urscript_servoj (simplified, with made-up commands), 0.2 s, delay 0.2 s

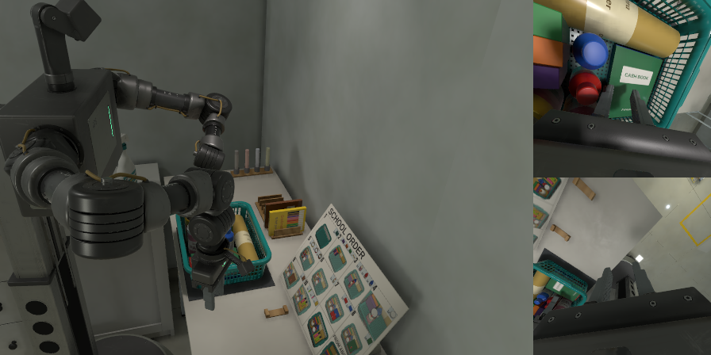R joints 117 56 -124 123 -72 6 -2, 428 -383 1103, 0 0 -100, -42 -91 0, 36. L joints 74 18 -109 114 -49 -36 5, 418 24 926, 21 -35 -91, 17 -91 39, 30. Torso joints 880. Base. Camera 452 -1072 1820, 10 86 -51, 100 -9 4
right: servoj([2.0383, 0.9785, -2.1690, 2.1390, -1.2624, 0.1109, -0.0416])
right: rq_move(171)
left: servoj([1.2921, 0.3111, -1.9071, 1.9811, -0.8621, -0.6199, 0.0859])
left: rq_move(185)
set_torso([0.880])
set_base([0.000, 0.000, 0.0000])

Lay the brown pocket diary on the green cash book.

left: servoj([1.3325, 0.3309, -1.8935, 2.0387, -0.9048, -0.6074, 0.1406])
set_base([0.000, 0.000, 0.0002])
